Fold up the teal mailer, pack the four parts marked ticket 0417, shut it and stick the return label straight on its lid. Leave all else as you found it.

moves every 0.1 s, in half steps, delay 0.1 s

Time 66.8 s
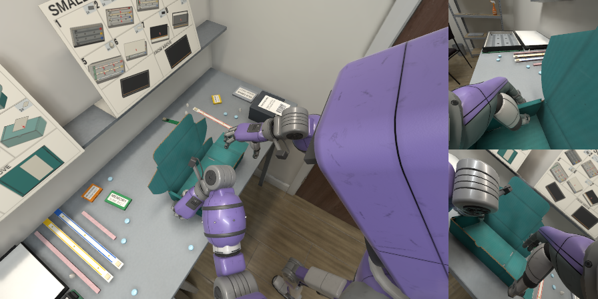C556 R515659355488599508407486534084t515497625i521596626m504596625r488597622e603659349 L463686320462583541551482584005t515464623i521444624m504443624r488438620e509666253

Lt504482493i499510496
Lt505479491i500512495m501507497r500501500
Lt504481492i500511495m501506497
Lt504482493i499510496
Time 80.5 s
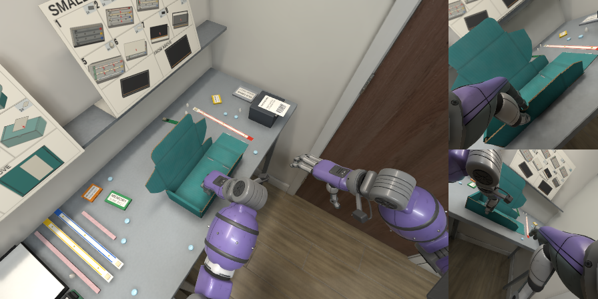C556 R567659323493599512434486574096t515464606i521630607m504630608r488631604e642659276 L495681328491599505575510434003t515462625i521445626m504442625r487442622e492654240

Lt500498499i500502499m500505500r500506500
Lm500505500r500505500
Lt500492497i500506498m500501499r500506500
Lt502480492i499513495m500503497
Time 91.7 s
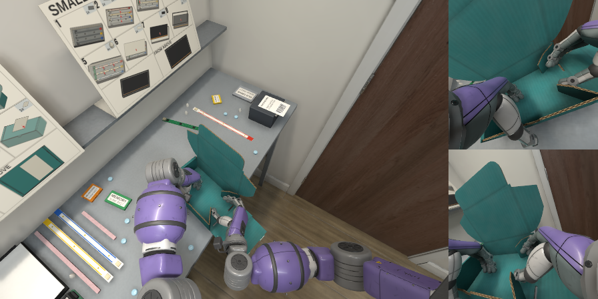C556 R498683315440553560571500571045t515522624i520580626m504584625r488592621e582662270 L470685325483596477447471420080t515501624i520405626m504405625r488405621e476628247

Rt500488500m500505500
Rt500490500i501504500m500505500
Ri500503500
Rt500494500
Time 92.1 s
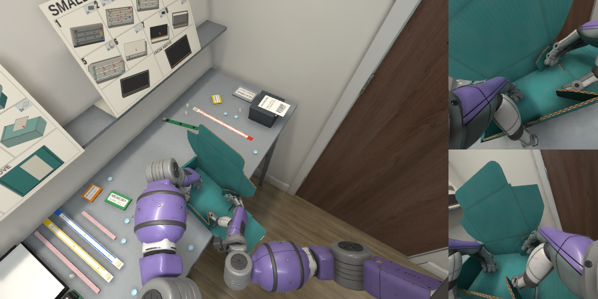C556 R497683315440553560571500571062t515510625i521587626m504586625r488592621e582663270 L470685325483596477447471420080t515501624i521405625m504405625r488405621e476628247

R500502500i500502499m500504500
Rt500496500 Lm500500501
Rt500496500 Li505502501
Ri500501500m500504500
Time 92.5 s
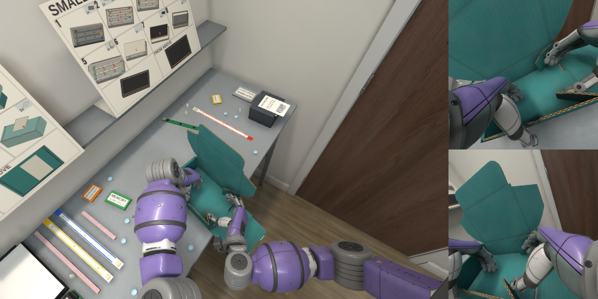C556 R497683315440553560571500571067t515507625i521589625m504587625r488592621e582663270 L470685325483596477447471420080t515501624i521406625m504406625r488405621e476628247

hold
hold
Li503500501
R502500499t500506500i500493500m500497500r500494500 Li502500501
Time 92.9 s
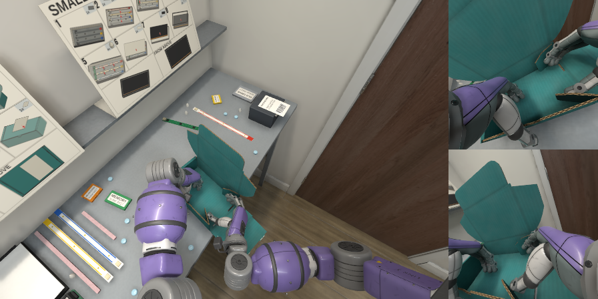C556 R497683315440553560571500571069t515506625i521590625m504587625r488592621e582663270 L470685325483596477447471420079t515501624i523407626m504406625r488405621e476628247

R512500490t500516499i500488500m500494500e509500510
R521500479t501530496i500479499m500488499r500492500 Li501500500
R532500472t502534492i500479497m500488498e527518492
R537498462t502518496i500489499m500493499e534532474 Li501499500
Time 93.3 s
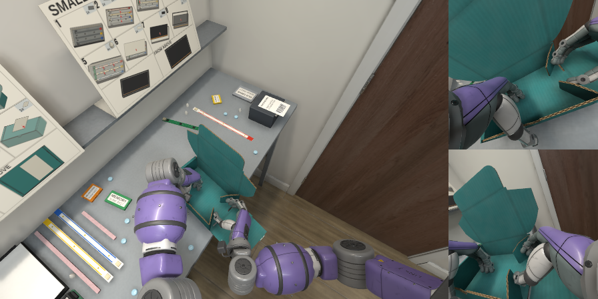C556 R502683311440553560571500571027t516532622i521570624m504577625r488584621e586664271 L471685325483596477446471421079t515501624i523407626m504406625r488405621e476628247

R552488450t500498501i500501500m500500499e545544454
R563480436503498497500t499487504i500507502m500503501e553550437 Li500499500
R551478440516490485500t499487504i500507501r500498500e551540444 Li500498500
R533480447530478473500t499488502m500500501r500495500e543520475
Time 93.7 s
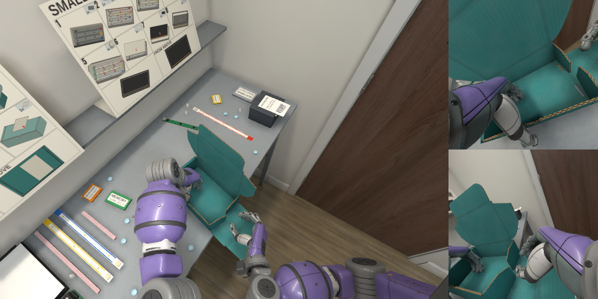C556 R513679298440553560568494573031t516529623i521572625m504577625r488583621e596674260 L471685325483596477446471421079t515501624i521407626m504406626r488405621e476628247

R521484450536472467500t499490501i500503500r500493500e542506501 Lm501499500
R519486451538470466500e546506499 Li501498499
R521488450538470466500m500499500e548506501 Lm501499500
R525492449538470466500e550502508
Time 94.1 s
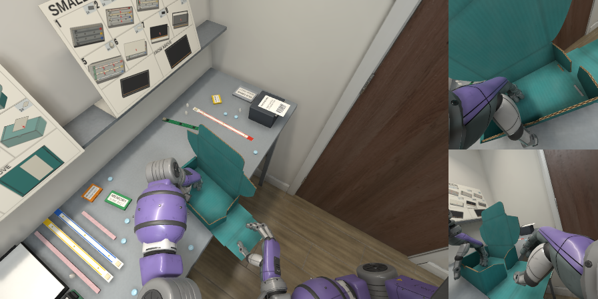C556 R518676287440552561545459579041t515519624i521575625m504576625r488576621e606675259 L471685325483596477446471421079t515501624i521406625m504406625r488405621e476628247

R532504451540470466500e563502503
R537518456538470466500e571498502 Li500498500
R539534462536472467500e569490516
R537548471538470466500 Lm501498500
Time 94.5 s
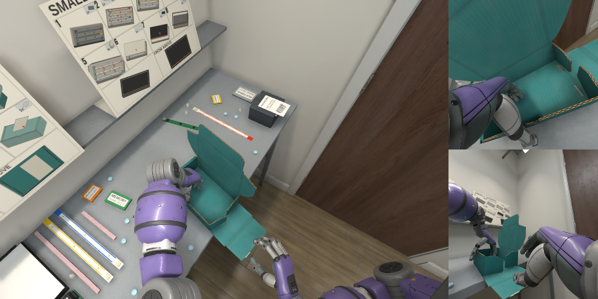C556 R526678277440550563514429569041t515519624i521575625m504575625r488576621e620674261 L471685325483596477446471421080t515501624i521406625m504406625r488405621e476628247

R530556483539470468500
R524562491536470467500 Lm501498501
R517566501536470467500
R511566509534472467500e521476536 Li501498501
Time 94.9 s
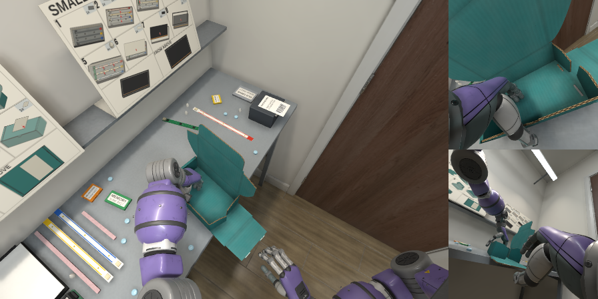C556 R532691274438547563481413546041t515519624i521575625m504575625r488576621e630670267 L471685325483596476446471421080t515501624i521406625m504406625r488405621e476628247

R503562512524480476500e503486524
R497556511513490488500e492496509
R496536507505496495500
Lm500498500
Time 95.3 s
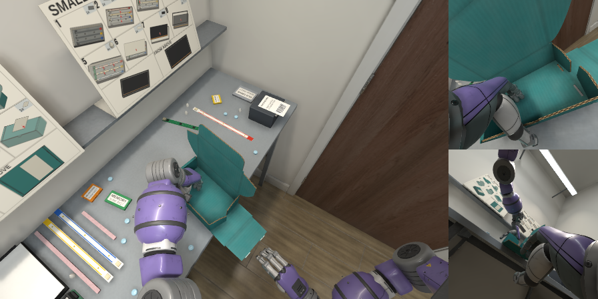C556 R532702276437546563467411532041t515519624i521575625m504575625r488576621e630668270 L471685325483596477446471421080t515501624i521406626m504406626r488405621e476628247

R499502502
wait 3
Li501497499
R496500501
hold
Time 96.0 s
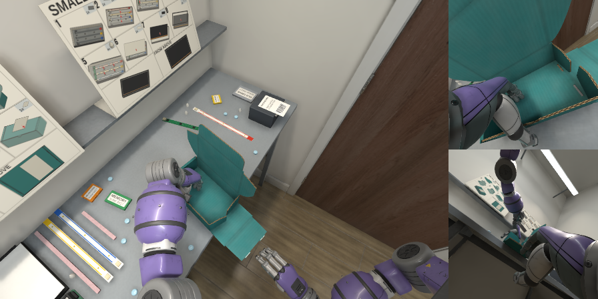C556 R532702276437547563467411533041t515519624i521575625m504575625r488576621e630668270 L471685325483596476446471421080t515501624i521406625m504406625r488405621e476628247

hold
Lm499498500
hold
R495502510 Lm499498501
R484500525
R477500538
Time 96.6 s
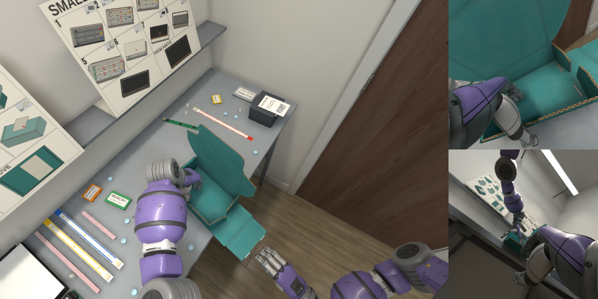C556 R530702278437546563467411533041t515519624i521575625m504575625r488576621e629668271 L471685325483596476446471421080t515501624i521406625m504406625r488405621e476628247

R476500540
R479486535
R481462528m500503501
R481448526m500506502e501482527
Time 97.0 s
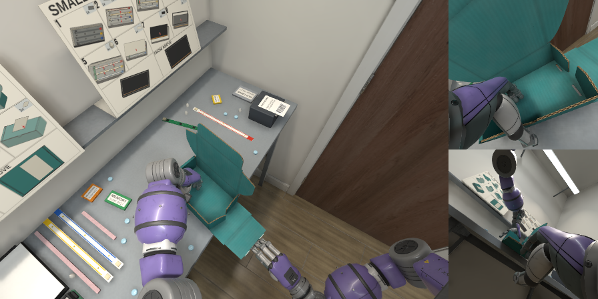C556 R527698284437546563468411532039t515519624i521575625m504570624r488574621e628666274 L470685325483596477447471421081t515501624i519405625m502405625r488405621e476628247

R479452523r499502501e499482525 Lm502499500
R483460520m500507502e500486521 Li503499500m502498500
R484462517m500505502e501488516 Li503499501m502498501
R489472513e499490513 Li504500501m502498501
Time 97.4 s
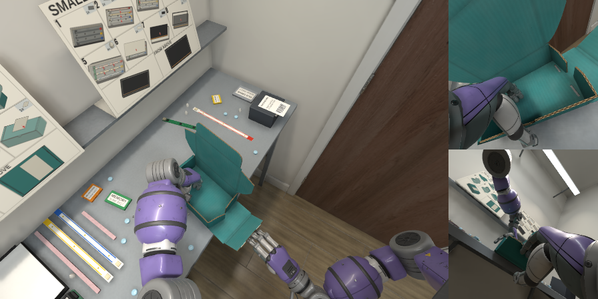C556 R524688287437546563467411532042t515519624i521575625m504577625r487576622e628663278 L470685325483596477447471421080t515501624i520405625m504406625r488405621e476628247

R494488508
hold
Rm499500500
Li503500500m501498500
L499530490
Rm500499499 L500536492
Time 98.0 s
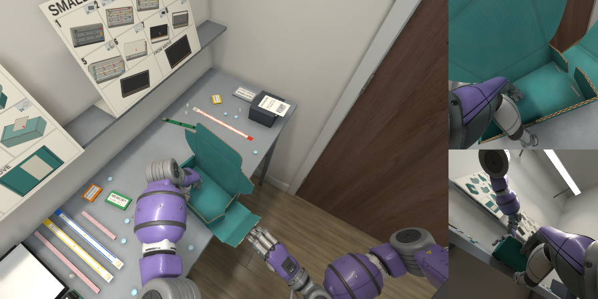C556 R523686288437546563467411532042t515519624i521575625m504577626r487576622e628663279 L470685325483596477447471420080t515501624i521405625m505406625r488405621e476628247

R491492511 L499540490i503500500
R476476526 Lm500497500
R464464535 Lm500496500
R461460538m500501501 Lm499495500
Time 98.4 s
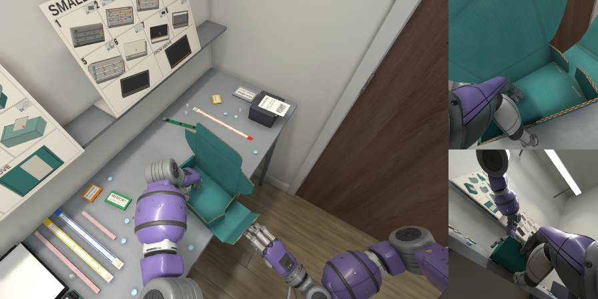C556 R520682292437546563467411532042t515519624i521575625m504575625r487576622e626661281 L470686326484596478446473420078t515501624i521407625m505408625r488405621e476628248

R463464538
R467472537e477486521 L499538488
R466480535e474486520 Li503498501m499495500
R466484535 Lm499494500
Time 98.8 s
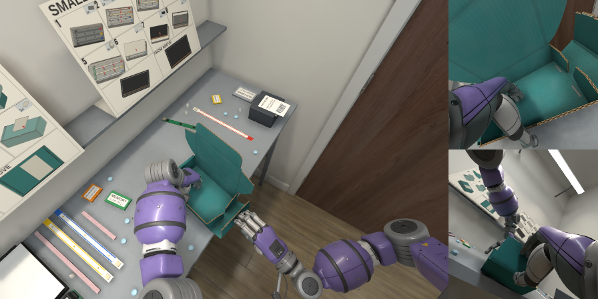C556 R513675298437546563467411532042t515519624i521575625m504576626r487576622e621659285 L470686326484596478446473420080t515502624i521407625m505407625r488405621e476628248

R458486543i500501501m500499500 Li502498501
R448488552 Lt500498501m499495501
R455492546 Li502497500
R476498526
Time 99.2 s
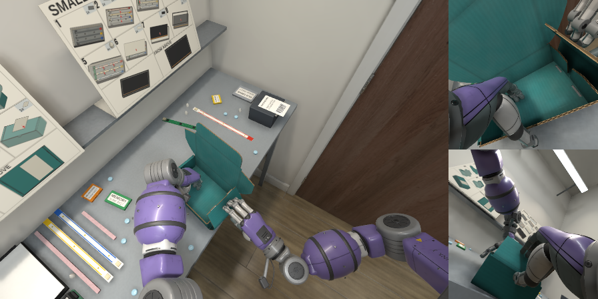C556 R504672307437546563467411532042t515519624i521576626m504575626r487576622e614657287 L470686326484596478446473420081t515502624i521407626m504405625r488405621e476628247

Li502496500
Lt500496501
Ri500499500 Lt500496500m499497500
R497504505i500499499 Li502496499
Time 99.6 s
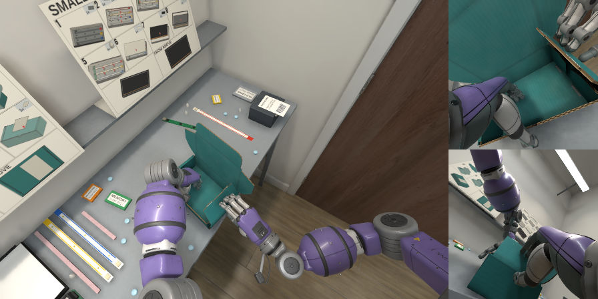C556 R503672308437546563467411532042t515519624i521576626m504575626r487576622e614657287 L470685326484596478446473420081t515502625i521407626m504405625r488405621e476628247

R494504508498500499500i500498499e496494507 Lt501496500
R483506521489498491500e488484516
R471504537482498480500e484474523 Li502495499m499497501
R474504532476498476500i500501500m500500499e484470525 Lm499498501
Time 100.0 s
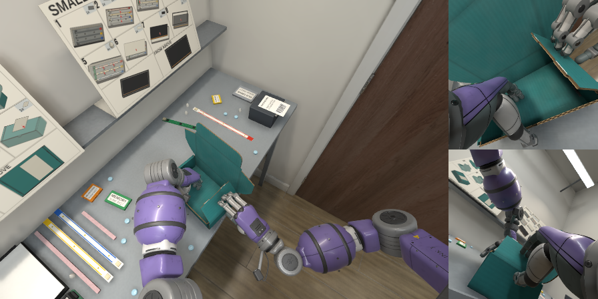C556 R501673311440554559461416538041t515519624i521574625m504575625r487576622e612654290 L470686326484596478446473420080t515500624i521406625m504405625r488405621e476628247

R483504520474500474500
R488506516474500474500t501500501
R488508516475500472500m500501501 Li502495500m499498502
R488512516473500470500m500502501r501498500
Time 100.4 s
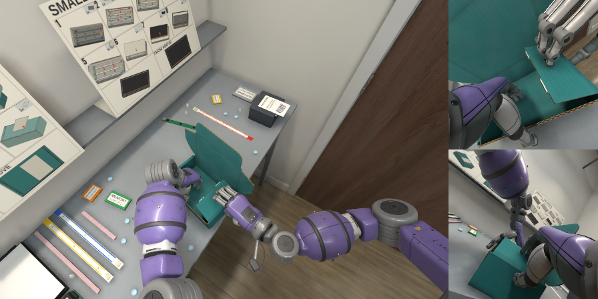C556 R499674313452574547447433552043t515517624i521575625m504574624r487576622e608648295 L470686325484596478446473420080t515500624i521406625m504405625r488405621e476628247

R487514514468500468500t501507499i500498500m500500501r501495500e468452528 Lm499499502
R487516514467500464500t501509499i500497500
R487516514467500464500i500497500 Lm500499502
R489522513467500466500
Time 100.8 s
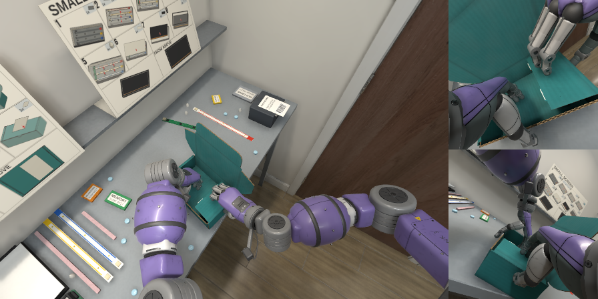C556 R498676314472592527434461564040t515518624i521573625m504574625r488571622e602638300 L470686326484596479446473420080t515500624i521407626m504405625r488405621e476628247

R491528511468500468500 Li502494500
R491532511470500467500t501504499i500501500
R495532510473500470500t501506499i500499500
R501532504479500479500m500499500e475486499 Li502493499
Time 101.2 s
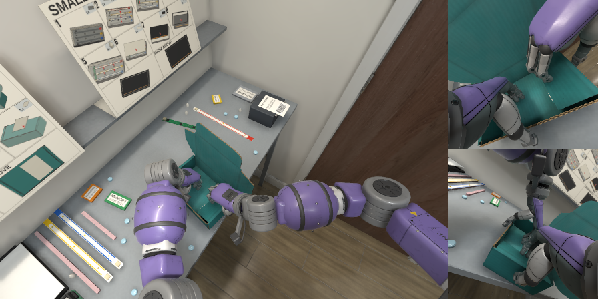C556 R497681314494600506428492569040t515519624i521573625m504575625r488571622e593632301 L470685326484596479446473420079t515500624i521407626m504405626r488405621e476628247

R509532495488500487500t500507500i500497500m500497500r500498500e492496500 Li502493498
R509526495i500497500r500497500 Lt500498501m500499501
R505518496t500505500r500498499 Li502492498
R502510499t500504500i500496500m500497500r500498499
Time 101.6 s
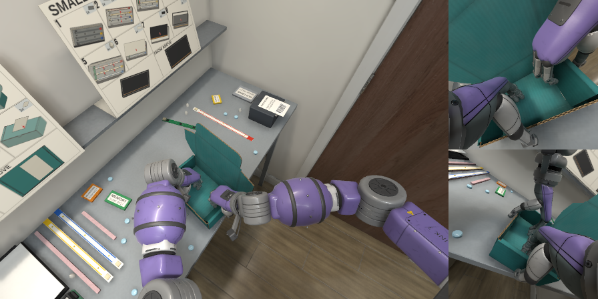C556 R499686313500600501428499569030t515526624i521571625m504572625r488569622e592632301 L470686326484596479446473420081t515502624i521407625m504405625r488405621e476629247

R502508501m500497500
Rt500503499i500496499r499500500 Li501492499
Rt500504499i500495499m500497499 Lm499500501
Rt500505499i500495499m500496499 Lt500496500
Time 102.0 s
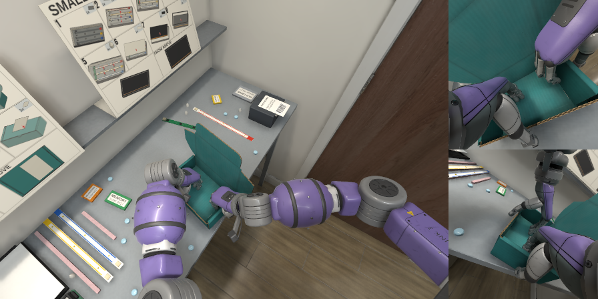C556 R499686313500600501428499569024t516530623i521568625m504569625r487569621e593632301 L470685326484596479446473420081t515502625i521406626m504405625r488405621e476629247

Rt500505499i500495499r500499500 Li501492498
Rt500506499i500495499 Lt500496500
Rt500507498i500494499m500497500
R497504505t501508498i499493499 Lm500501502
Rt501510497m500496499r500499500 Lt501497501i501491499
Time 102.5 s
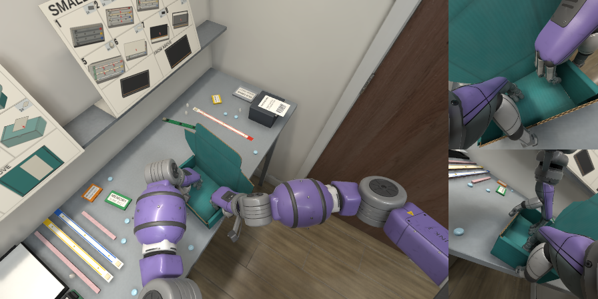C556 R499686313500600501428499569020t516531623i521566625m504567625r487568621e593632301 L470686326484596478446473421080t515501624i521406625m504405625r488405621e476629247

Rt501511497i499492498m500496499
Rt501513496i500492498m500495499
Rt501514496i500491498r500498500
Rt501516495i500490498
R499504504504502505500t501517494i500490497m500495498 Li501491499m500502502
R502504501512502513500t502518494i499489497m500494498r500498500
R504502501518500520500t502520493i499488496 Lm500502503
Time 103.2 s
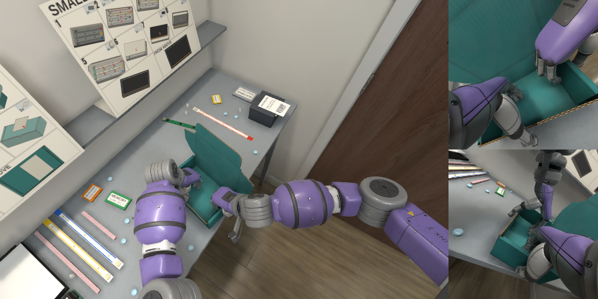C556 R500686313495600505429493570018t516532623i521565625m504566625r487566621e595634301 L470685326484596479446473421080t515501625i521406626m504405625r488405621e476629247

R502500501521500523500
R501500502518500520500t502520493i500488496m500494498r501497499
Rt502521492i500488496m500494498r501496499 Lm500502502
R495500505503500503500t502522492i500487496m500494498 Li501490498
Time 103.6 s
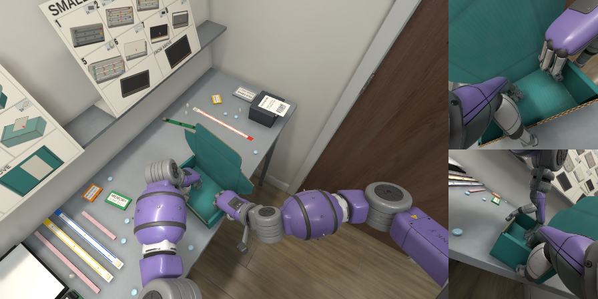C556 R500686312483597517430476568014t516534623i521563625m504564625r488564621e600638300 L470685326484596479446473421080t515501625i521406626m504405625r488405621e476629247

Rt502522491i499487496m501494498 Lm500502502
Rt502524491
Rt502524490i499488496r500498499 Lt500497500
Rt502525489
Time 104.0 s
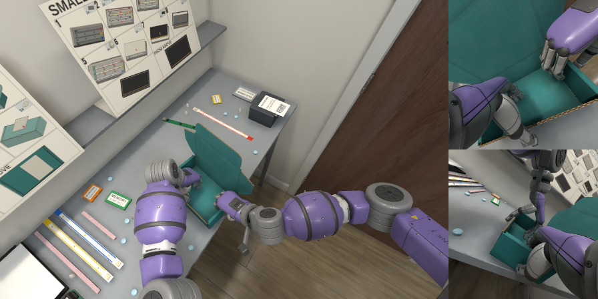C556 R500686312483597517430476568010t516535623i521560624m505561624r488562621e600638300 L470685326484596479446473421080t515501625i521406626m504405625r488405621e476629247

Rr500498500 Lm501503502
Lt501497500
Li501489497
Rr500498500 Lt501498500
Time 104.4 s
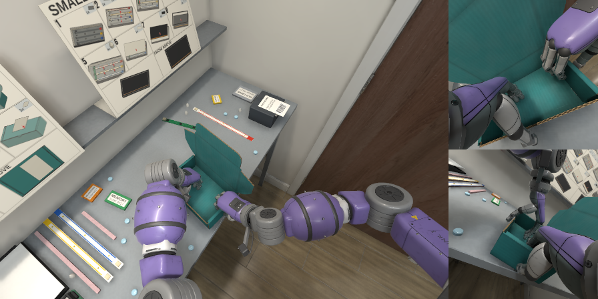C556 R500686312483597517430476568008t516536622i521558624m505560624r488561621e600638300 L470685326484596479446473420078t515499624i521406626m504405625r488405621e476629247

Rt502522491i500491496
Rt501511496i500496498m500499499r500499500
Rt500499500i500501500m500501500r500501500 Lm501502502
Rr500502500 Lt501499501i500493499
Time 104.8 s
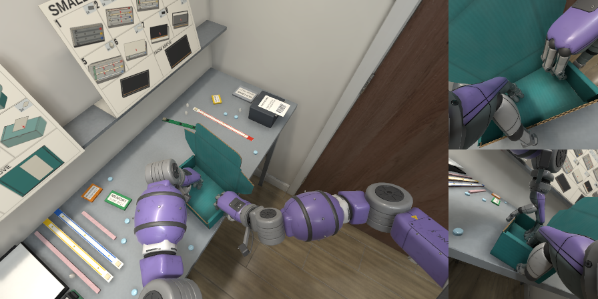C556 R500686312483597517430476568009t516535623i521558624m505560623r488560621e600638300 L470686326484596479446473420080t515500624i521403625m504406625r488405621e476629247

Rt500499500i500503501m500503501r500503500
R495502505t500500499i500503500m500503500r500503500 Li500494499
Rt500499499i500504500m500504500r500504500 Lm501502501
Rt499492500i500508501m500508501r500508500 Li500495499
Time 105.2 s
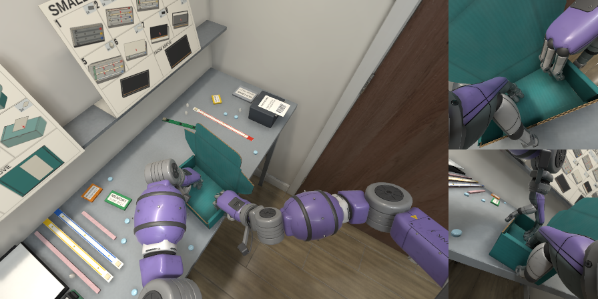C556 R500686312483597517431475568016t516531623i521561624m505563623r488564621e600638300 L470686326484596479446473420082t515502624i522403625m504406625r488405621e476629247

Rt499490501i500509501
Rt499490501i500507501m499506501r500506501 Lt500496501i499496500
Rt500496501
Ri500502501
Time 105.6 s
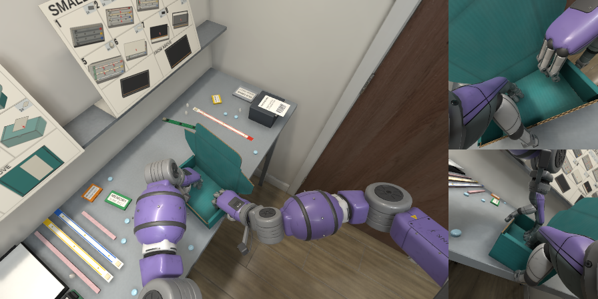C556 R500686313482597517431475568034t515521624i521570625m504570625r488571622e600638300 L470685326484596479445473421082t515502625i521403625m504406625r488405621e476629247

Ri500501500 Li500497500
R497478503494500493500 Li500498500
R498442501485500485500e481448520
R506424492476498476500 Lt501496500i500499500
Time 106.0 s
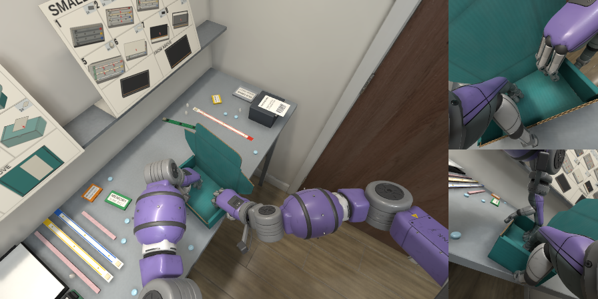C556 R500680312487598513430482569034t515522624i521571625m504571625r488572622e598633302 L470685326484596478445473421081t515502625i521403625m504407626r488405621e476628247

R517428480467498466500 Lt501495500m500500501
R519460480473498470500
R510502491485498485500 Li499500500
R502532501 Li500501500m500499500
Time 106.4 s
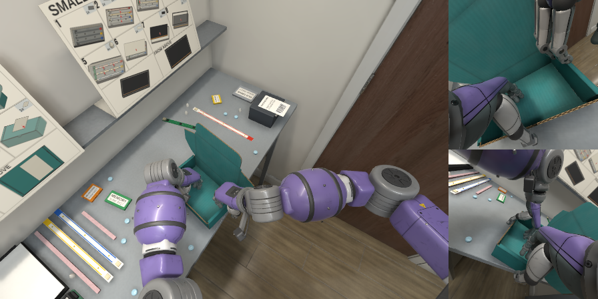C556 R504671308504600496427506569034t515522624i521571625m504571625r488572622e595625304 L471685326485596479445474421079t515500624i521404625m504407626r488405621e476628247

R499540504
R499536502i500502501m500500501 Lt500498500
Ri500504502m500502501 Li500502500
R502534499i501507502m501504502 Lm501499500
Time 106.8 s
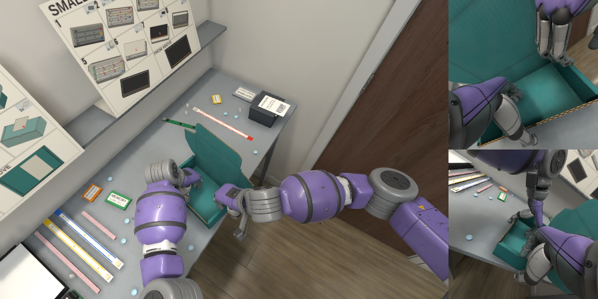C556 R503673308502600497427504569030t515522624i521566623m504568623r488572622e595626304 L471686325484596479446473420079t514500624i520403625m504407625r488405621e476628248

Ri501509503m501505503 Lt501498501i501503501m501498500
Ri501510503 Lt501498501
Ri501511503m500506503
R502534499i501512503m500507503 Lt502497501i501504502
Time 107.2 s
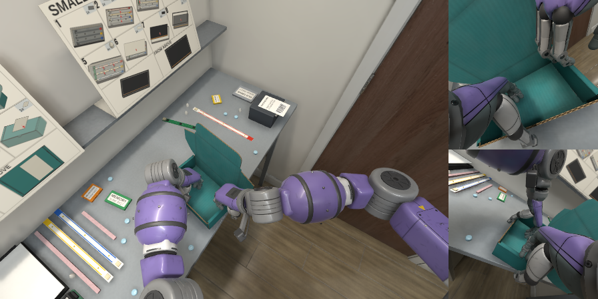C556 R503673308502600497427503569030t515522624i521566624m504569624r488572622e595626304 L471686325484596478446473420081t514501624i520403625m504407625r488405621e477628248

R505506496i501513503 Lm501497501
R512464490i501514503m500508504e503470510 Li502505502
R530438475i500512502 L495520489i502505501m500498500
R556438455i500499499m500498499 L496490487
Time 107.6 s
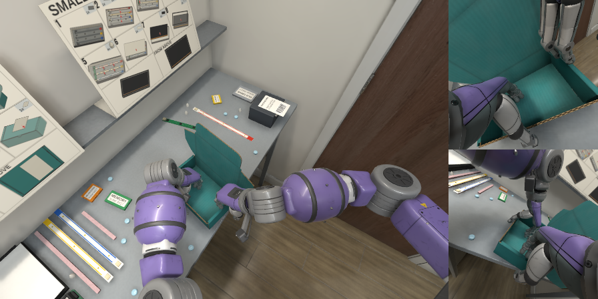C556 R507666305504600496427506569041t515522624i522579627m504576628r488572622e597622305 L470685325485596478445473421081t515501625i521403626m505405626r488405621e476628247

R577456441i499493499m500496498 L496476485496508501500
R579464434i500492498m500496498 L494476485513520488500t500501500i500501500
R562476447m500498499 L489488482523528479500t499502499i499498499m499501500
R528492475 L487496483528530475500m499502500
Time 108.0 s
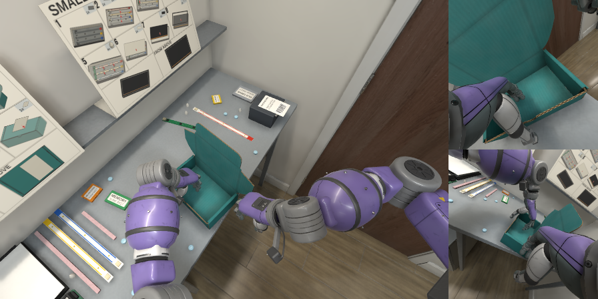C556 R522658293504600496427505569035t515522624i521572625m504572625r488572622e607620307 L469681322489599487434483427078t516499625i522408626m504404625r488405621e471630242

L487498485528530475500i499498499
L487498483528528473500t500499500i499500500m500501500r500501500
L490498486521522479500t500494500i500506500m500505500r500507500
L496502493510510491500t500488500i500512500m500511500r500512500
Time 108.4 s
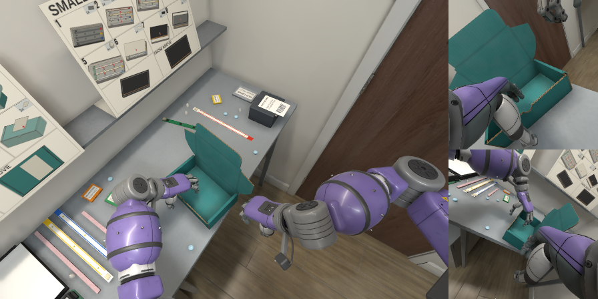C556 R522657292505600495427507569035t515522624i521572625m504572625r488572622e607620307 L467680320506600507420509441077t515499624i521408625m504406625r488407621e469633237

Lt500488500i500512500m500512500r500512500
Lt500488500i500512500m500512500r500512500
Lt500489500i500512500m500512500r500512500
Lt500490500i500512500m500512500r500512500
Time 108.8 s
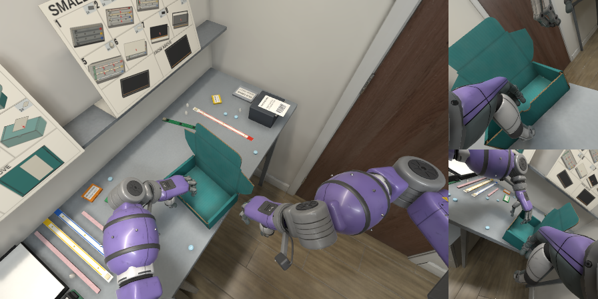C556 R523657292505600495427507569035t515522624i521572625m504572625r488572622e607620307 L467680320507599508420510441047t515484624i521423625m504421625r488423621e469633237

Lt500491500i500505500m500511500r500506500
Lt500493500i500505500m500505500r500505500
Lt500497500m500504500r500503500
Lt500501500i500501500m500501500
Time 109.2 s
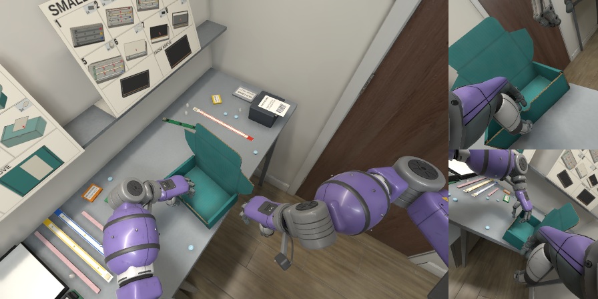C556 R522657292505600495427507569035t515522624i521572625m504572625r488572622e607620307 L467680320507599508420510441029t515475624i521431625m504431625r488431621e469633237

Lt500494498i500504499m500504499
Lt500498500i500501500m500501500
Lt500494499i500504499m500502499
Lt501489498i500506499m500503499
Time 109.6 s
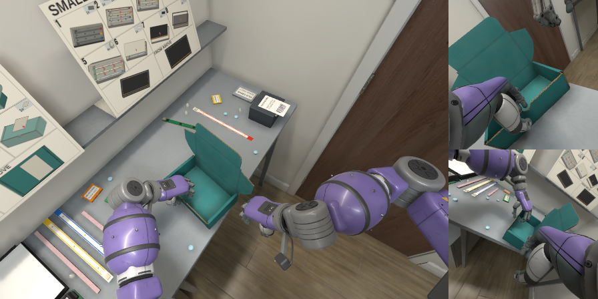C556 R522657292505600495427507569035t515522624i521572625m504572625r488572622e607620307 L467680320507599508420510441023t515472624i521434625m504434625r488432621e469633237

Lt500501500i500499500m500499500
hold
Lt499508502
hold
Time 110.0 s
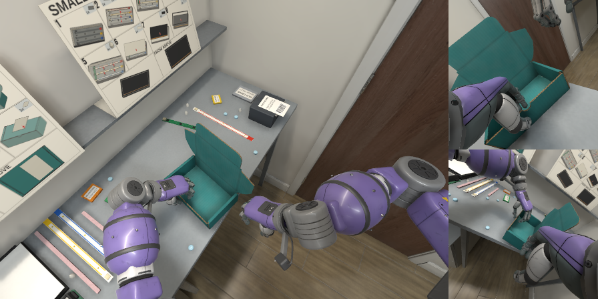C556 R522657292505600495427507569035t515522624i521572625m504572625r488572622e607620307 L467680320507599508420510441024t515472624i521433625m504433625r488432621e469633237

hold
hold
Lt500499500
hold
hold
R501500498
R501498496
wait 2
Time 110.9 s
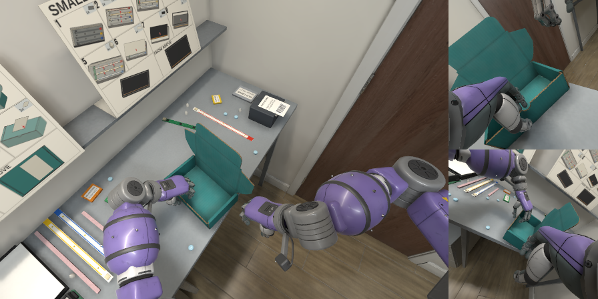C556 R523657292505600495427507569035t515522624i521572625m504572625r488572622e607620307 L467680320507599508420510441025t515473625i521433625m504433625r488432621e469633237

hold
Lt500494500i500504500m500504500r500504500
hold
Lm500505500r500505500
Lt500495500i500504500m500505500r500505500
